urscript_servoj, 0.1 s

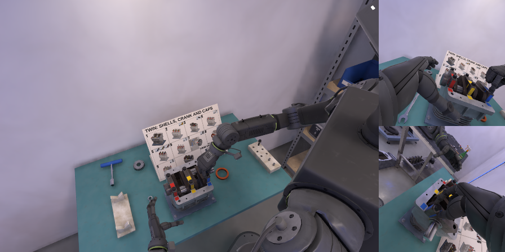R joints 30 31 -61 106 50 -57 -15, 403 -4 223, 0 0 -100, 30 96 0, 3, tips 2 28 105, 24 49 105, 6 38 58, -9 35 52, -18 34 47. L joints 37 62 -97 89 56 42 67, 416 206 227, 13 -92 -36, -98 -7 -20, 81, tips 12 25 95, 18 -104 95, 3 -104 96, -10 -104 93, -24 -101 75. Torso joints 937. Base. Camera 137 363 976, 48 -50 -72, -75 -66 -4
servoj([0.5216, 0.5363, -1.0669, 1.8459, 0.8677, -0.9982, -0.2687]) # right
rq_move(247) # right
set_thumb([0.002, 0.028, 0.105]) # right
set_index([0.024, 0.049, 0.105]) # right
set_middle([0.006, 0.038, 0.058]) # right
set_ring([-0.009, 0.035, 0.052]) # right
set_little([-0.018, 0.034, 0.047]) # right
servoj([0.6383, 1.0908, -1.7004, 1.5567, 0.9797, 0.7417, 1.1628]) # left
rq_move(0) # left
set_thumb([0.012, 0.025, 0.095]) # left
set_index([0.018, -0.104, 0.095]) # left
set_middle([0.003, -0.104, 0.096]) # left
set_ring([-0.010, -0.104, 0.093]) # left
set_little([-0.024, -0.101, 0.075]) # left
set_torso([0.937])
set_base([0.000, 0.000, 0.0000])

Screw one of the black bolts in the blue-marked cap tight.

rq_move(255) # right
set_thumb([0.008, 0.035, 0.105]) # right
set_index([0.020, 0.041, 0.104]) # right
set_middle([0.006, 0.038, 0.057]) # right
set_ring([-0.009, 0.035, 0.051]) # right
set_thumb([0.013, 0.026, 0.094]) # left
set_middle([0.004, -0.105, 0.096]) # left
set_little([-0.024, -0.100, 0.076]) # left
